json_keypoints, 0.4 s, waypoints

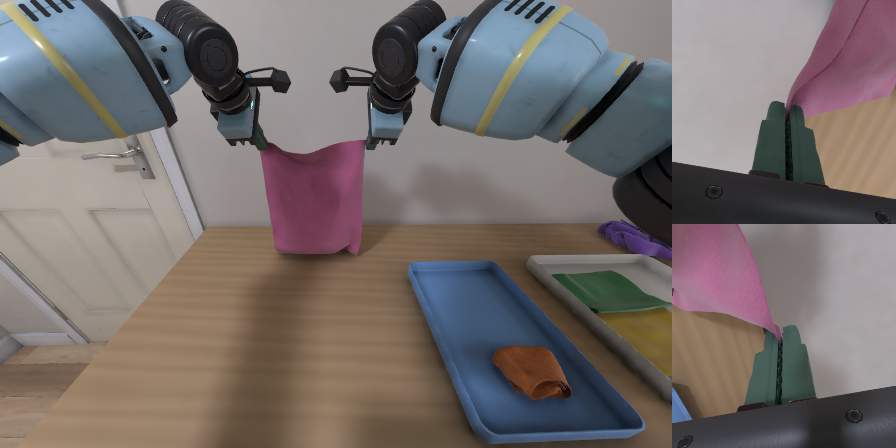R 752 -77 1089, 68 8 -73, 73 1 68, 1. L 749 162 1088, 69 -6 -72, -73 -1 -69, 2. Base. Head 0 32. Camera 243 0 1198, 85 0 -53, 0 -100 0
{"right": {"points": [669.7, -86.5, 1175.8, 743.8, -77.2, 1081.3, 759.3, -77.0, 1095.8]}, "left": {"points": [666.7, 169.0, 1175.1, 741.2, 161.8, 1080.7, 757.1, 162.1, 1095.7]}, "base": [0.0, 0.0, 0.000], "head": [0.000, 0.559]}

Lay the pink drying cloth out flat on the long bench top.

{"right": {"points": [562.6, -87.7, 1080.7, 630.4, -78.5, 981.6, 646.8, -78.3, 995.1]}, "left": {"points": [559.2, 168.4, 1080.2, 627.3, 161.0, 981.2, 643.1, 161.2, 994.2]}, "base": [0.0, -0.1, 0.000]}
